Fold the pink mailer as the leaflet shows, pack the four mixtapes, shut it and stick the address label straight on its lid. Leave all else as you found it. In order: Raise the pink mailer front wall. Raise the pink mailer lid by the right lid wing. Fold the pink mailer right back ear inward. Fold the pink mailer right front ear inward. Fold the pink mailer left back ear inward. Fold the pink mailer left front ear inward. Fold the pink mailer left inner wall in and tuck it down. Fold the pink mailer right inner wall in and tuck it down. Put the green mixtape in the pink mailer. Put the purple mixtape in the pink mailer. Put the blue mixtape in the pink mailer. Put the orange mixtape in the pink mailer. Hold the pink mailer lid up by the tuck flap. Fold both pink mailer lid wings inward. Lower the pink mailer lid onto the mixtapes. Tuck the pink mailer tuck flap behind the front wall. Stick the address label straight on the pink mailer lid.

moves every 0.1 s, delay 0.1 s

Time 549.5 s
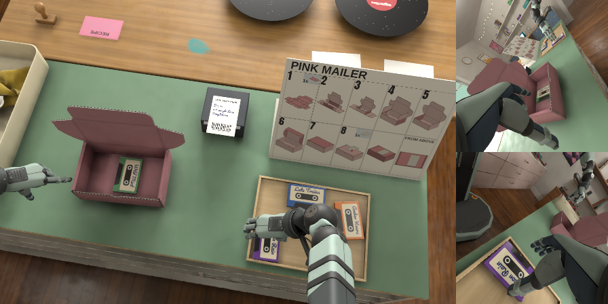C567 R530761299500600500401500513078t513494604i518584605m503584605r489585602e543671243 L399739326516598508410518461061t513511603i513411604m505463562r492467556e337672255

hold
hold
hold
hold
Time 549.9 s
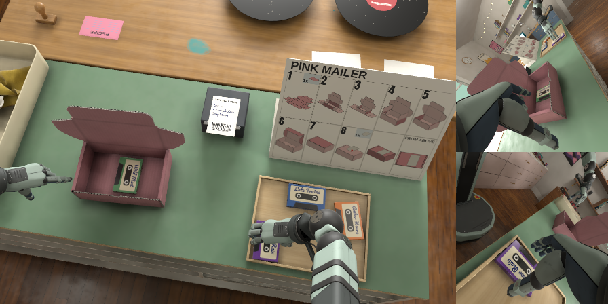C567 R531762298500600500401500513078t513494604i518584605m503584605r489585602e543671242 L399739327516598507410518461061t513511603i513411604m505463562r492467556e337672255

R500499499500501500500
R500503500
R501509501
R501512501
R501510500
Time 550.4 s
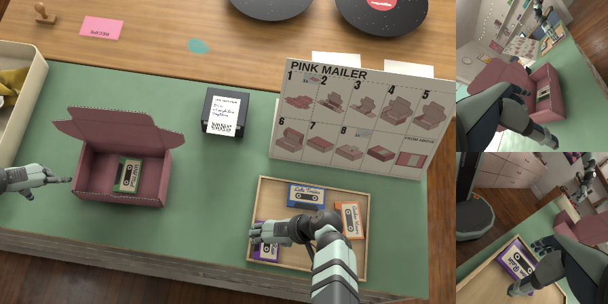C567 R532764299500600500401500514078t513494604i518584605m503584605r489585602e543673244 L399739326516598508410518461061t513511603i513411604m505463562r492467556e337672255

R501506499
hold
R500500499
hold
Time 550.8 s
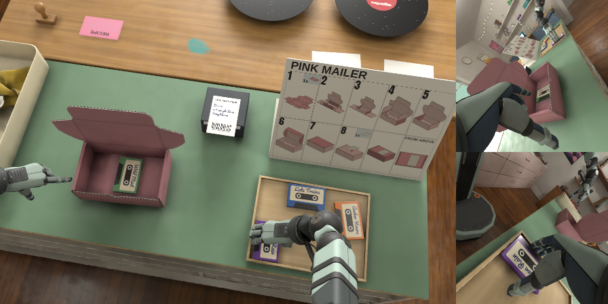C567 R532767299500600500401500514078t513494604i518585605m503585605r489585602e544674245 L399739326516598508410518461061t513511603i513411604m505463562r492467556e337672255

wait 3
R499500499
hold
hold
R499500499
hold
hold
R502500499i500499500m500500501
R505501499
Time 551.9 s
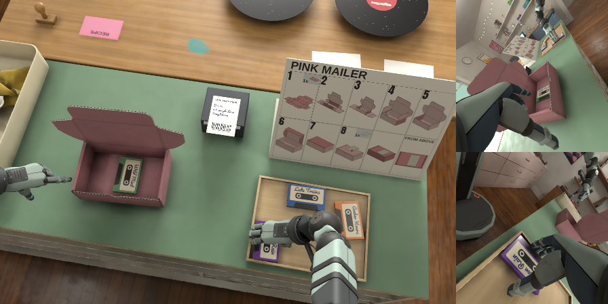C567 R532767299500600500401500514078t513494604i518585605m503584605r489585602e544674245 L399739326516598507410518461061t513511603i513411604m505463562r492467556e337672255

R507502499
R506503499m500499500
R504504499
R502505499i500501500
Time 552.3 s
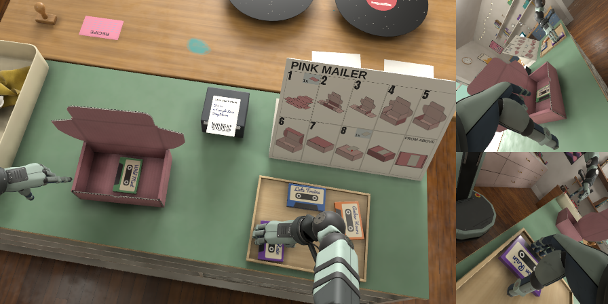C567 R534768299500600500401500514077t513494604i518584605m503584606r489585602e544676245 L399739326516598507410518461061t513511603i513411604m505463562r492467556e337672255

R501503499
hold
hold
Rt500502500i500498500m500498500r500498500
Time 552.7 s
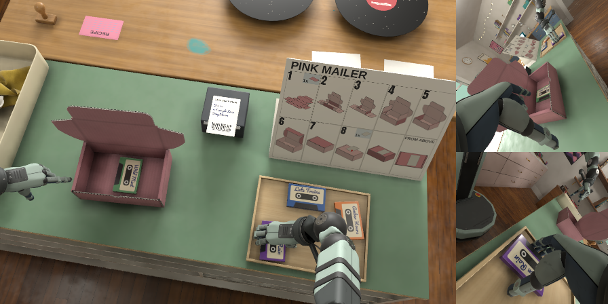C567 R535769299500600500401500513078t513494604i518585605m503585605r489585602e545676245 L399739326516598508410518461061t513511603i513411604m505463562r492467556e337672255

Rt500506500i500495500m500495500r500495500
Ri500495500
Rt500505500i500495500m500495500r500495500
Rt500505500i500495500m500494500r500495500
